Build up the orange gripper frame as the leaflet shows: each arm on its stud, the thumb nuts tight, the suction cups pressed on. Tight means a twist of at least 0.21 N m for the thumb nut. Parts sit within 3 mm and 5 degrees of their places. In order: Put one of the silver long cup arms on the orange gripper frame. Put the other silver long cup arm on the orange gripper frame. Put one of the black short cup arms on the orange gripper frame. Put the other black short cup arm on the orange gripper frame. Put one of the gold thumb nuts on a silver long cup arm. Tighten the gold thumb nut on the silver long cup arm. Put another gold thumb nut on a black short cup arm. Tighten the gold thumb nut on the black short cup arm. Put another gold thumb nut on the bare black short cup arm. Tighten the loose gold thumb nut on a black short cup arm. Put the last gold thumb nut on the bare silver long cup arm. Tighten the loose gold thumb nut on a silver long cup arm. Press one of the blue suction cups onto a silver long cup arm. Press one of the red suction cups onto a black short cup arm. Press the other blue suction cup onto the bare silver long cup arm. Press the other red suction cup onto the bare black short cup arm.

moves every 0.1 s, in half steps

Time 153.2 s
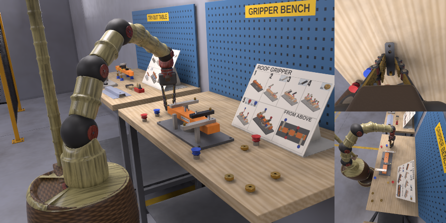C517 R494622675500600500600500507027e451517586

R500446498
R500456498
R498474498
R498486498
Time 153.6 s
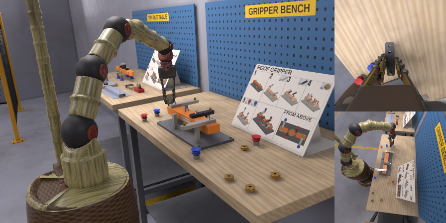C517 R494614675500600500600501507027e450515585

hold
hold
R500482488502504500500
R502464476502510500500
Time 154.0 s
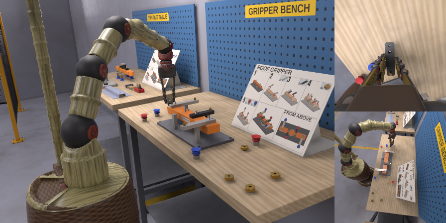C517 R495612675499600500600501506027e450514584

R506440452500522500500
R510426431498532500500
R514426409500542500500
R517436393500552500500
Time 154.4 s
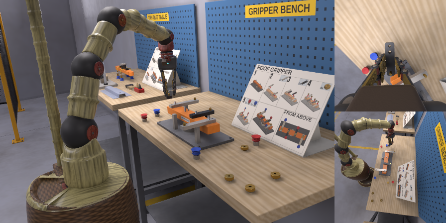C517 R496601664500600500599500488027e447505571

R519450381498558502500
R519464378498560502500
R522480376498562502500
R520490374496562501500
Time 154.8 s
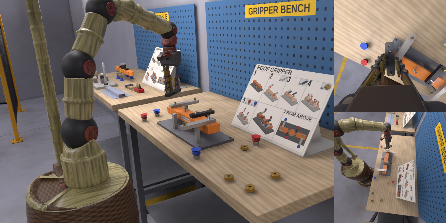C517 R501592635499600501581501442027e442495552

R519502378496558501500
R518510385498552500500
R515514403498544500500
R511514425496534499500
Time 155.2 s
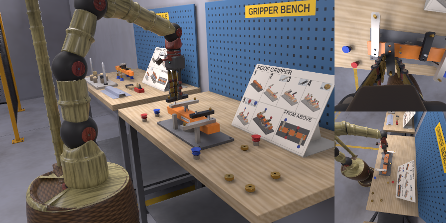C517 R505594611499600501553502415027e437491539

R509512449496522499500
R506508468498512500500
R501504484
hold
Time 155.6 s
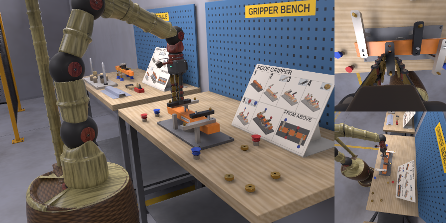C517 R506596604499600500543500410027e436491536

hold
hold
R499500496
R499506496
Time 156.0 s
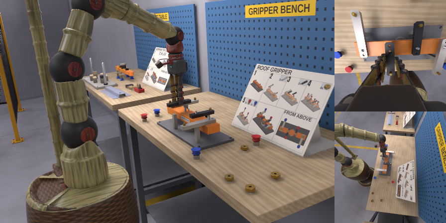C517 R506597604499600500543500410027e436491536

R500514498
R500520498
R498524498
R498522498
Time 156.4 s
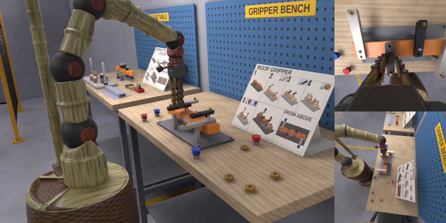C517 R506602604499600499543500410027e437491538

R498520498
R499516496
R499510496
R498504498
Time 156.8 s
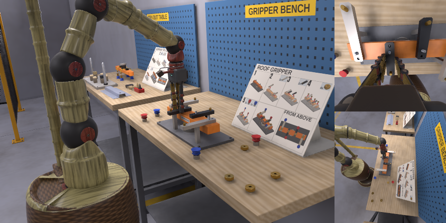C517 R506606604499600500543500410027e438492539

R498500498
hold
hold
R499498496500500500514
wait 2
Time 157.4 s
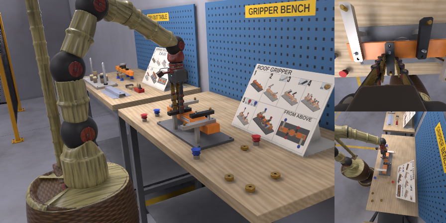C517 R506606604499600500543500410027e438492539

hold
R500498498
hold
hold
R498496498
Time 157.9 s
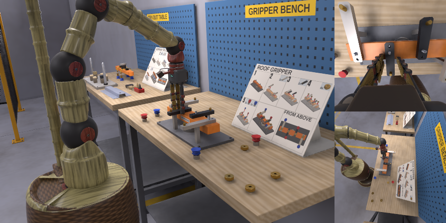C517 R506607604499600500543500410042e439492539

R498486498
R498470498
R508448487505496497500
R526428470510488488500
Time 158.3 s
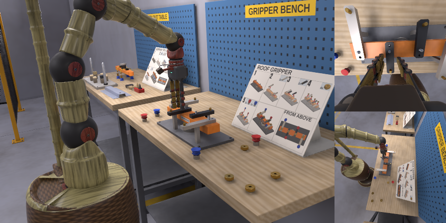C517 R507601603500600501544501410042e436491536

R546422445517482474500
R566434422523480459500
R579456408520476455500
R584474403507474459500
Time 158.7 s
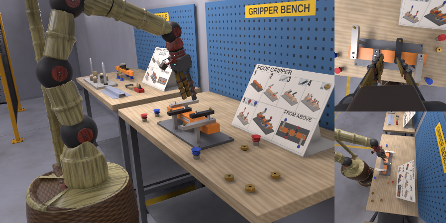C517 R520588588524596517558500418042e422488521

R588490404494472466500
R588502402482472477500
R587514399476470484500
R582524401474468487500
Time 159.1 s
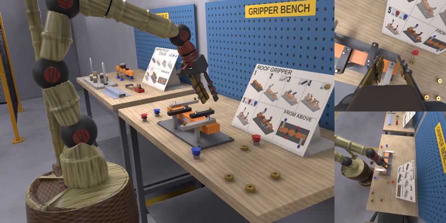C517 R539588567537591517573482434042e422488520

R578538402472468497500
R573550405472468511500
R568566414473468528500
R558576425477470541500
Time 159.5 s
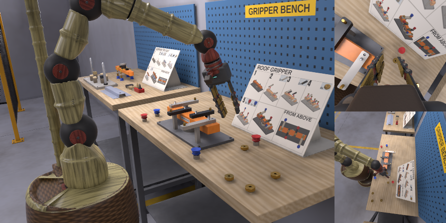C517 R555598548526596507589479459042e443492523

R545578439483474542500
R532570455488480532500
R518556469493486519500
R507536481497490508500
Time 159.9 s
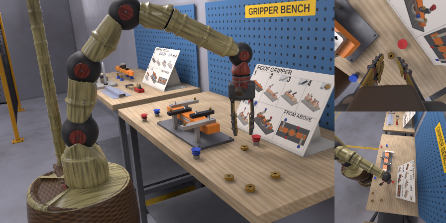C517 R563614537500600501597500475042e468501524

R501520492
R500506498
Re508518503
hold
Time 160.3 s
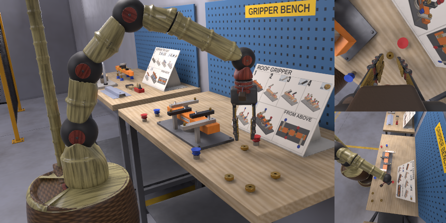C517 R564616536500600501597500477042e470503524

hold
hold
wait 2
R498498502
R497498504
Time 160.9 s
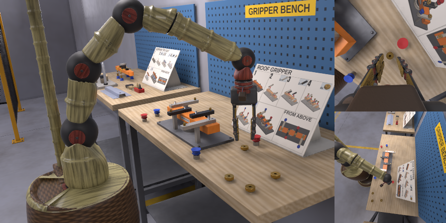C517 R564617537500600501597500477042e470503524

hold
hold
hold
R496504499
R496514499500498500500
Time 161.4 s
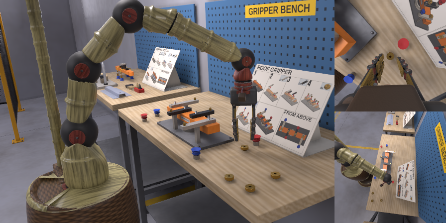C517 R564618537500600501597500477042e470503524

R498526500
R500532500
R498532500
R496526499
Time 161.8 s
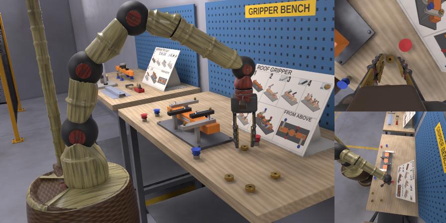C517 R564625537500600500598501478042e473505525

R496516499
R498508500
hold
hold
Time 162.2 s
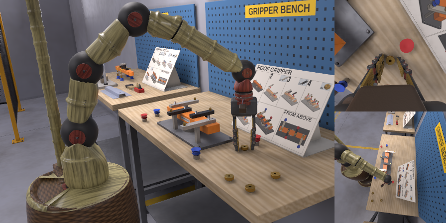C517 R564627537500600500598500478042e474506525

R498496500500500500472
hold
hold
hold
hold
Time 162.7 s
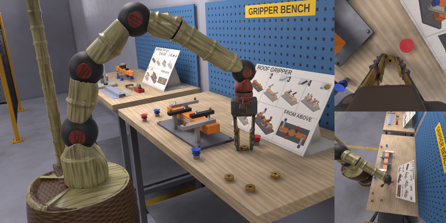C517 R564627537499600500598501478034e474506525

hold
hold
hold
hold
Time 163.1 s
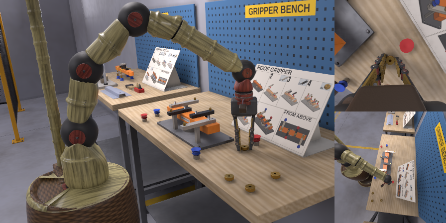C517 R564627537499600500598501478028e474506525

R498490502
R498482502
R498470500
R496460499
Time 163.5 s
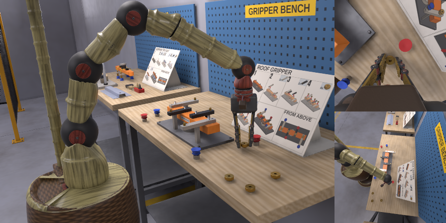C517 R564623537500600500598500478028e473505525

R496450499
R498450500
R500458500
R500472500
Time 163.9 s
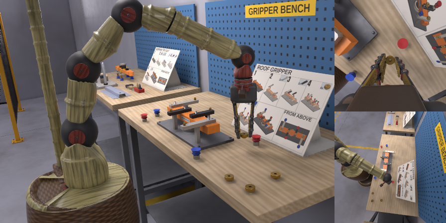C517 R564614537500600501598500478028e469502524

hold
hold
hold
R496496499
hold
